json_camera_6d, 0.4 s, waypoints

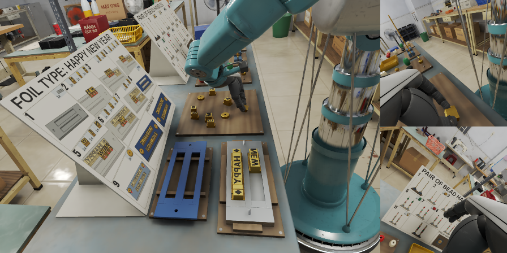R 85 -501 813, 13 82 56, -92 -12 38, 96, tips 15 -12 123, 21 106 124, 4 106 125. L 155 -65 698, 46 78 43, -27 58 -77, 6, tips 15 -31 124, 16 -61 125, 6 -43 69. Base. Camera 379, -13 -82 -56
{"right": {"position": [0.085, -0.501, 0.813], "rotation": [-0.380, 0.564, -0.733, -0.916, -0.120, 0.383], "gripper": 0.096, "thumb": [0.015, -0.012, 0.123], "index": [0.021, 0.106, 0.124], "middle": [0.004, 0.106, 0.125]}, "left": {"position": [0.155, -0.065, 0.698], "rotation": [0.847, -0.235, -0.477, -0.270, 0.582, -0.767], "gripper": 0.006, "thumb": [0.015, -0.031, 0.124], "index": [0.016, -0.061, 0.125], "middle": [0.006, -0.043, 0.069]}, "base": [0.000, 0.000, 0.000]}

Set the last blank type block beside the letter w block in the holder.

{"right": {"position": [0.085, -0.501, 0.813], "rotation": [-0.380, 0.565, -0.733, -0.916, -0.121, 0.383], "gripper": 0.096, "thumb": [0.015, -0.012, 0.123], "index": [0.021, 0.106, 0.124], "middle": [0.004, 0.106, 0.125]}, "left": {"position": [0.158, -0.065, 0.696], "rotation": [0.916, -0.082, -0.393, -0.273, 0.591, -0.759], "gripper": 0.000, "thumb": [0.015, -0.035, 0.123], "index": [0.016, -0.057, 0.124], "middle": [0.006, -0.043, 0.069]}, "base": [0.000, 0.000, 0.000]}
